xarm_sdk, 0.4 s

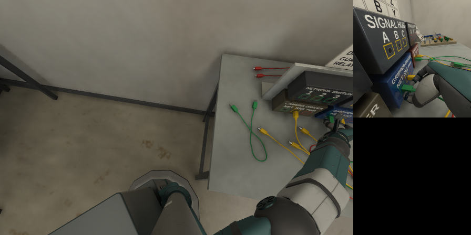R 18 851 49, -54 54 -64, 71 70 -2, 9, tips 16 31 123, 16 64 124, 7 45 63. Base. Head 149 69. Camera -108 202 674, -31 19 -93, 51 86 0
arm.set_servo_cartesian([17.7, 850.6, 48.8, -178.3, -49.9, 133.2])
arm.set_gripper_position(79)
arm.move_thumb(16.3, 30.8, 122.7)
arm.move_index(15.7, 64.3, 123.9)
arm.move_middle(6.8, 45.0, 62.8)
base.move(0.0, 0.0, 0.0)
head.move(149.1, 68.7)

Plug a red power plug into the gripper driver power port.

arm.set_servo_cartesian([24.2, 844.4, 55.7, -177.6, -49.8, 132.1])
arm.set_gripper_position(123)
arm.move_thumb(15.3, 25.8, 123.9)
arm.move_index(15.7, 66.5, 124.9)
arm.move_middle(6.8, 42.8, 70.2)
